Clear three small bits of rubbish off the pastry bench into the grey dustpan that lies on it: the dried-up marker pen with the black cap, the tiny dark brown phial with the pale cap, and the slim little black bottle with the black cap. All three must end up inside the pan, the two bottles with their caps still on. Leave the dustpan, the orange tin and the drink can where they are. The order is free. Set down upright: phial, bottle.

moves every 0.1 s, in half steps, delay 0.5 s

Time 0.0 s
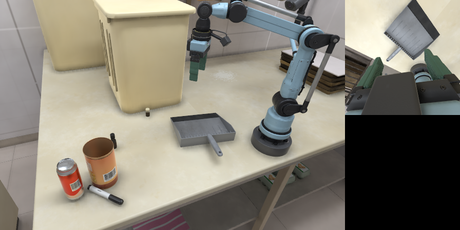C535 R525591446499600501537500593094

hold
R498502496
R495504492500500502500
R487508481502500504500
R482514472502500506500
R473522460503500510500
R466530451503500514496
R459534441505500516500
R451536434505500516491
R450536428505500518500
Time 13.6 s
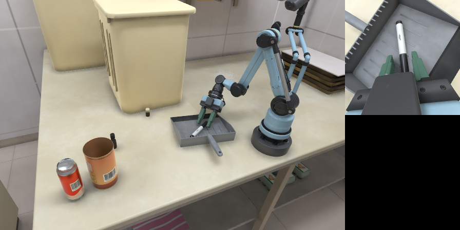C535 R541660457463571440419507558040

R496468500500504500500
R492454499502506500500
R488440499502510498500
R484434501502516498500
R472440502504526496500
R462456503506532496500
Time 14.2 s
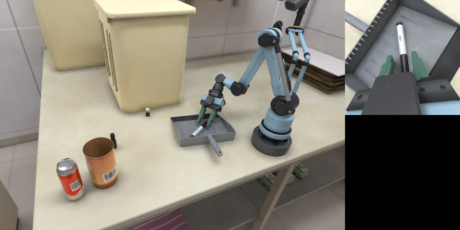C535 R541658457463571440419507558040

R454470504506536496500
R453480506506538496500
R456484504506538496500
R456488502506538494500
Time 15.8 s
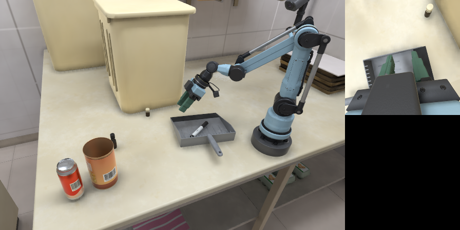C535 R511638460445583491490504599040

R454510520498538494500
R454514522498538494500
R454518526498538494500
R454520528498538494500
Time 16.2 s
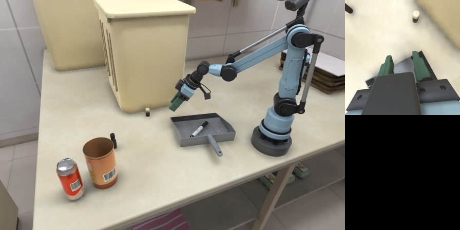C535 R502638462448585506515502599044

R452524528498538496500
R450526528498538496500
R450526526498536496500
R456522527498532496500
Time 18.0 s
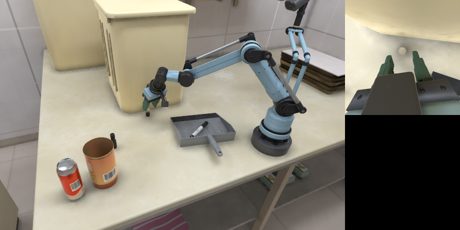C535 R476650477472590533576500565044

R489536511
R491530511
R493524509
R496516506
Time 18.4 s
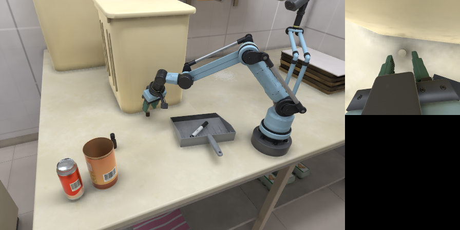C535 R475653478472590533576500564041

R498512504
hold
hold
hold
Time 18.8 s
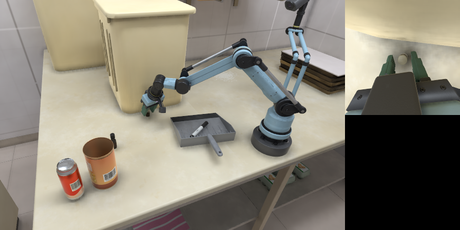C535 R473660480472590533576500564038

R500500500500500500497
hold
hold
hold
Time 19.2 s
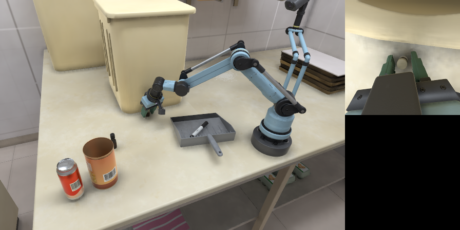C535 R472662481472590533576500564038

hold
R500500500500500500497
hold
R500500500500500500497
hold
R500500500500500500497
hold
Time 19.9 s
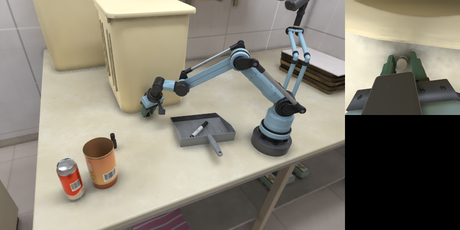C535 R472662481472590533576500565035

R500500500500500500497
hold
R500500500500500500497
hold
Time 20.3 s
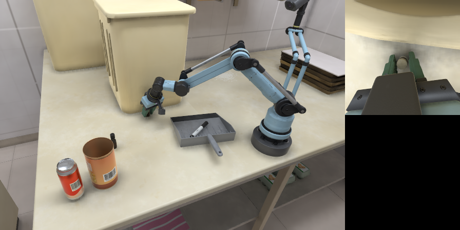C535 R472662481472590533576500565029

R500500500500500500497
hold
R500500500500500500497
hold
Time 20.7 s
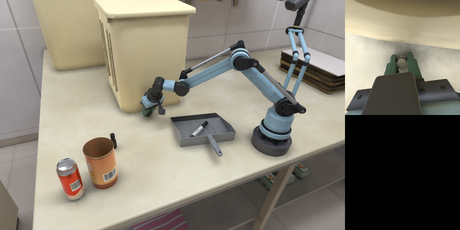C535 R472662481472590533576500565023

hold
R500494498
R500486498
R504474494
R507462493
R513448489
R519438485500498500500
R538442479
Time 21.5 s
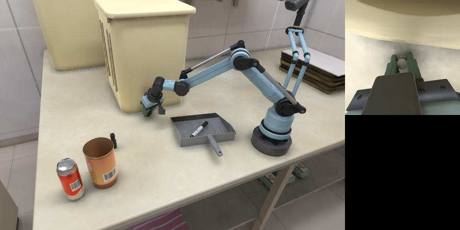C535 R472662481472590533576500564022

R554454472500496500500
R573472470500496500500
R581484470500494500500
R583492470500494500500
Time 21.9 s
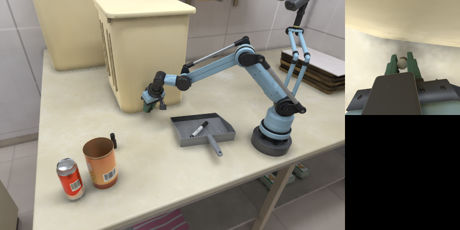C535 R474654479472590533576500565022

R581494468500494498500
R581498468500494498500
R583502468500494498500
R581510468500494500500
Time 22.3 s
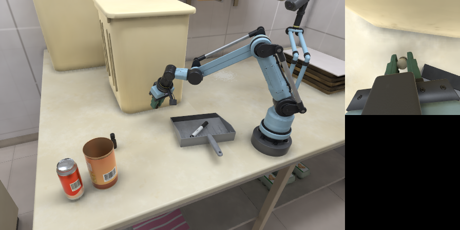C535 R485646474470590532575501567022

R573516470
R556532474500496500500
R540546481
R519552489
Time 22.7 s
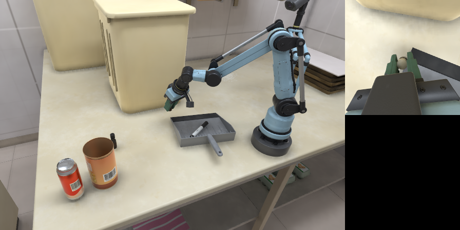C535 R501645468469590531572500570022

R508546495
R502534498498500498500
R502522500
R500512500
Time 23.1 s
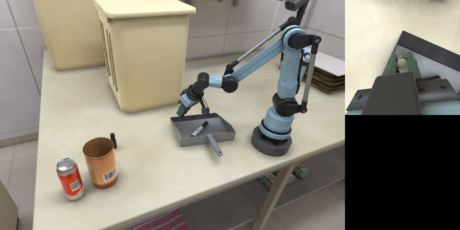C535 R514649462468590531569500572022

R500504500
hold
hold
R500500500
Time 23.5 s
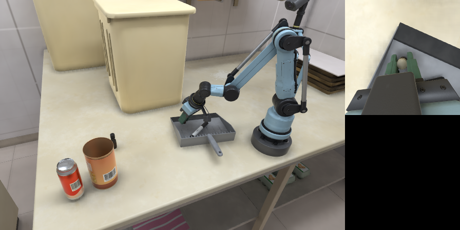C535 R516657461468590530569500572022

R502502500
R502506500
R500508500
R500510500
R500510500
R500508500
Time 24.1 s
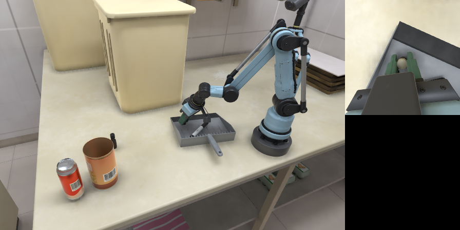C535 R516658461469590530569500572022

R500506500
hold
hold
hold
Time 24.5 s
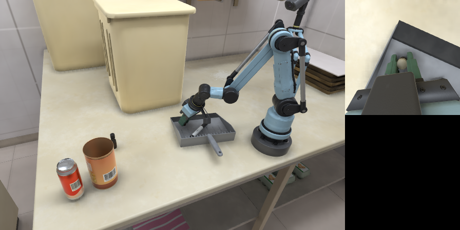C535 R516660461469590530569500572022

R500500500500500500520
hold
hold
hold
hold
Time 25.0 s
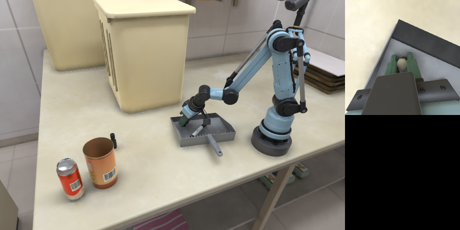C535 R516661461469590530569500572022

hold
hold
hold
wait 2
R500494500
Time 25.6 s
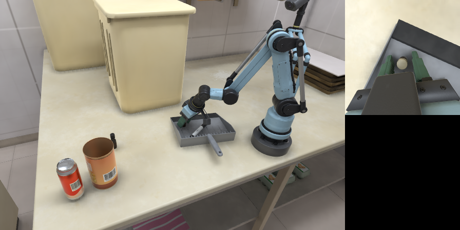C535 R516661461469590530569500572042

R500486500
R502472498
R502458496
R502438496
R496426494500498500500
R479424482502492500500
R457430466502484502500
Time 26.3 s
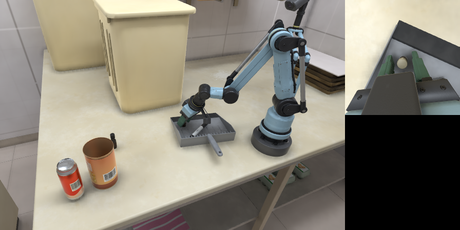C535 R516659461469590530569500572042

R435446455502478502500
R424462450500474502500
R418478449500472502500
R416486451500472502503
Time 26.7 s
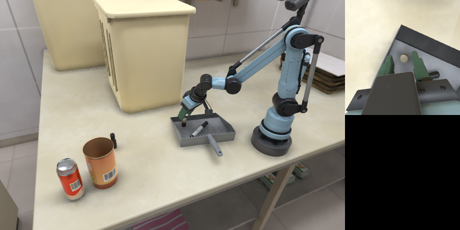C535 R516647460469590529569500573042

R414492449502470502500
R416496449502470502504
R414496447500470502500
R414496447500472502500
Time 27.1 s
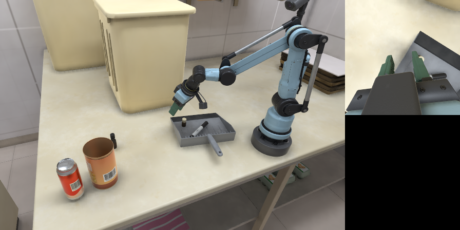C535 R504637452464590525557500582042

R414496449500472502500
R416500449500472504500
R416506449500472504500
R416512447500474502503
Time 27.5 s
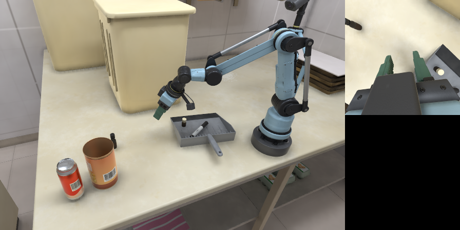C535 R488636442459589519540499592046

R421524456500476502500
R433534465500480502500
R448536476500486502500
R459532483500490500500
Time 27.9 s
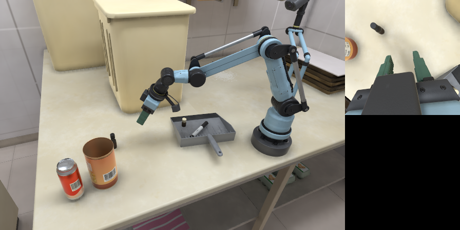C535 R471635431455589510522500597046

R471520492498494500500
R480512496500496500500
R490504499
hold
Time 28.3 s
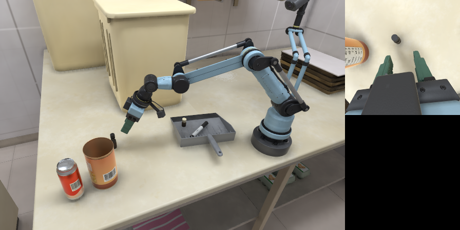C535 R457640423454588504507500600049

hold
hold
R498504500
R496508500498500500497
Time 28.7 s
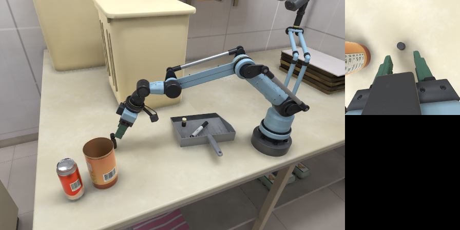C535 R452644421454589502503500600049

R492516499
R490524499
R484532499
R480538498
R478542498502500500497
R478544498
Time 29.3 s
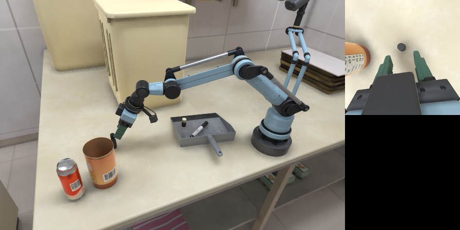C535 R451645421454589502503500600049

R478540498500500500497
R482530501
R488522501
R494514502
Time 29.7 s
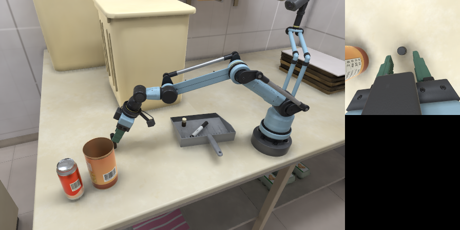C535 R448651421454589501503501600046

R496508500
hold
R500500500
hold
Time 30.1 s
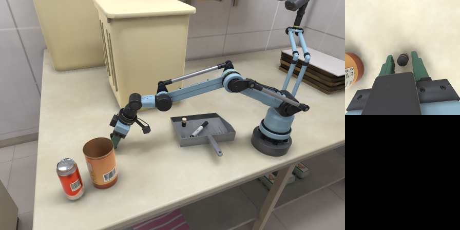C535 R444658420454589501503500600040

hold
R500500500500500500497
hold
hold
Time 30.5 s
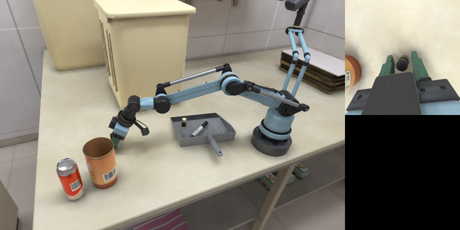C535 R443660421454589501503500600040

R500500500500500500497
R500500500500500500497
hold
R500500500500500500497
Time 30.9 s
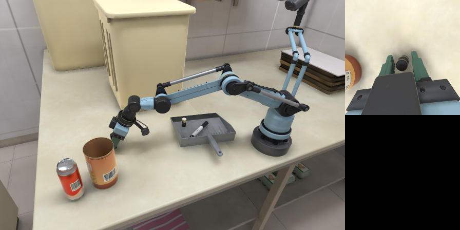C535 R443660421454589501503500600040

hold
R500500500500500500497
hold
R500500500500500500497
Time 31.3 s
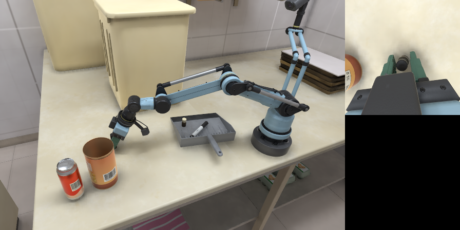C535 R443660421454589501503500600034

hold
R500500500500500500497
hold
R500500500500500500497
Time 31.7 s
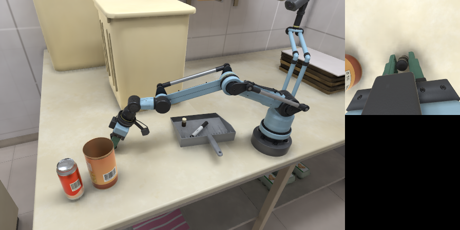C535 R443660421454589501503500600028

hold
R500500500500500500497
hold
hold
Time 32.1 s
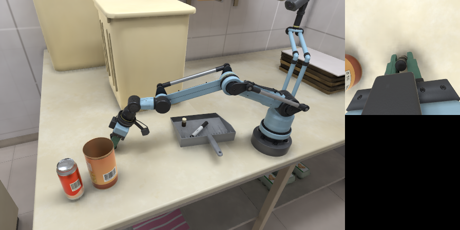C535 R443660421454589501503500600022

hold
R502494500
R504486500
R508472503
R510460503
R516442503
R524430504
R543432513500502500500
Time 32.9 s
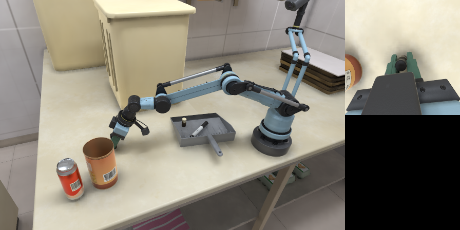C535 R443659421454589501503500600021

R564442523500506500500
R578458534500508500500
R583472539500510500500
R585482543500510500500
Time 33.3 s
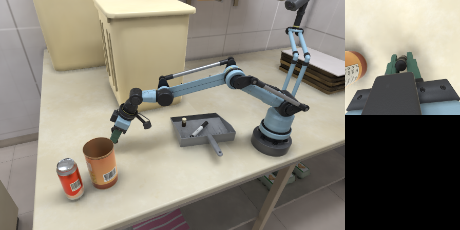C535 R446651421454589501503500600021

R587486543500510500500
R587490543500510500500
R587494545500512498500
R589496547500512498500
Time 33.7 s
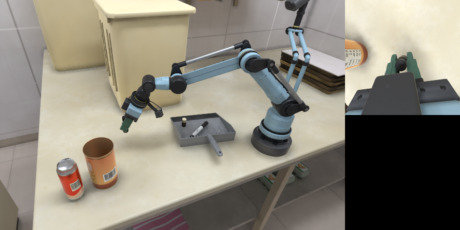C535 R458640426453588503507500600021

R589498547500512498500
R589498545500510500500
R591496543502512498500
R591496543502512498500
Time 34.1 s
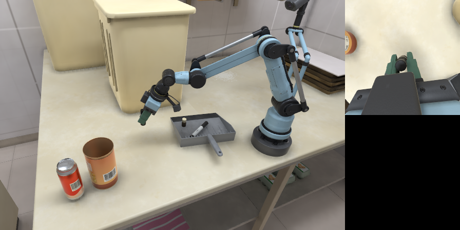C535 R475638434453588506514501599021

R587496545500512498500
R585498545500510500500
R585502547500510500500
R585506545500510500500
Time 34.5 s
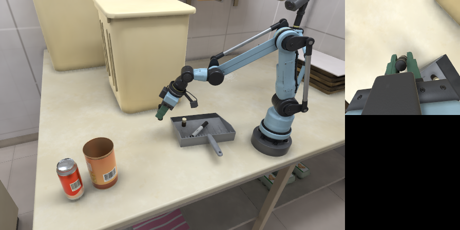C535 R492637443454588509521501598021

R585512545500512498500
R581524541500510498500
R573540536500510498500
R550558526
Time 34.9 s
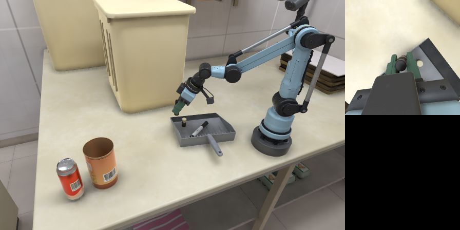C535 R509636452455588513528500596021

R525568516
R507564509502502500500
R504552504
R502538502
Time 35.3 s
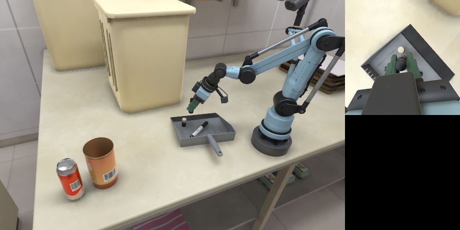C535 R525640461456588516535501594021

R500524502
R500512502
hold
hold
